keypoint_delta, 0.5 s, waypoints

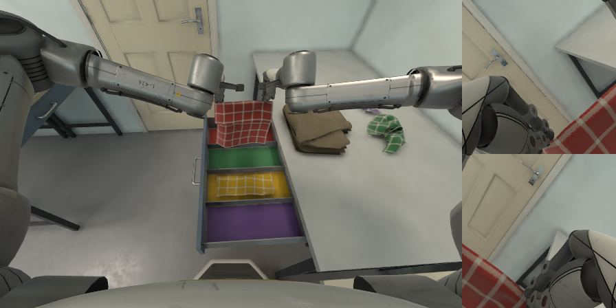R 134 385 574, -2 98 22, -14 -22 97, 0, tips 18 45 134, 25 52 135, 7 53 136, -11 52 131. L -45 385 560, -2 97 22, -2 22 -97, 0, tips 19 -53 132, 27 -58 137, 6 -48 133, -11 -52 132. Base. Head 0 52. Camera 1375, 0 79 62, 100 0 0

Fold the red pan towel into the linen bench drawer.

R500537506500501496498499504t503529486i495482492m498490495r500500500 L498536515502502483502505484t502478488i494522490m500504498 B500500501 E498501
